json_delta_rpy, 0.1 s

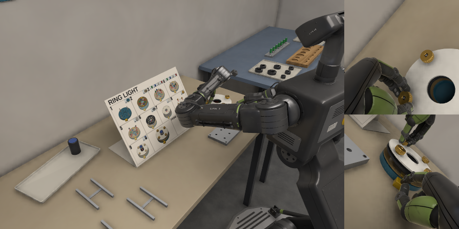R 411 -96 843, 26 19 -95, 77 55 32, 0, tips 33 78 94, 29 110 121, 5 40 64, -10 38 59, -22 38 55. L 534 60 904, 1 0 -100, -100 -2 -1, 15, tips 17 -32 124, 24 -61 125, 5 -62 126, -10 -41 57, -21 -41 52. Base. Camera -379 850 1614, 71 -44 -55, -54 -84 -2

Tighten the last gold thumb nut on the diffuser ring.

{"left": {"position": {"x": -0.8, "y": 0.5, "z": -0.1}, "rotation": {"roll": 0.1, "pitch": 0.1, "yaw": -1.7}, "grip": 0.01, "thumb": {"thumb_x": 0.1, "thumb_y": -3.9, "thumb_z": -2.9}, "index": {"index_x": 0.2, "index_y": 2.8, "index_z": -1.6}, "middle": {"middle_x": -0.1, "middle_y": 1.7, "middle_z": -1.1}}}
